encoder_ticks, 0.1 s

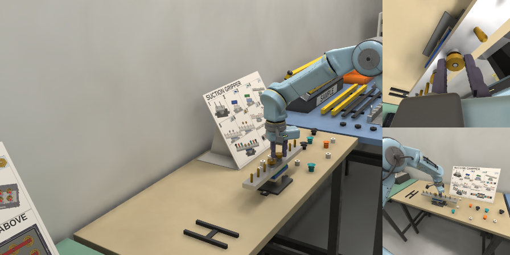R joints 6 39 6 87 -22 64 27, 629 -29 107, 0 0 -100, -70 -72 0, 27. Torso joints 499. Base. Camera 28 1241 715, 56 -76 -34, -81 -58 -5
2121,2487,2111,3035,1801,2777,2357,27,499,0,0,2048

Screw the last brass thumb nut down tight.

2069,2492,2018,3025,1870,2782,2636,0,498,0,0,2048
